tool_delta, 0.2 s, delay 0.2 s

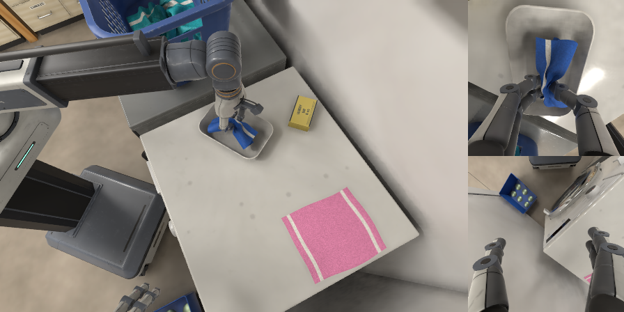R -214 484 -139, 0 100 0, 33 0 95, 126, tips 0 -75 146, 12 74 147, -12 74 147. L -45 590 330, 0 100 1, -53 1 -85, 0, tips 0 11 146, 12 -5 147, -12 -6 147. Camera 1508, -7 93 36, 100 7 0

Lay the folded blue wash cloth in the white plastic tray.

R500500500500500500500 L501501534500500500500t500487494i500510496m500511495
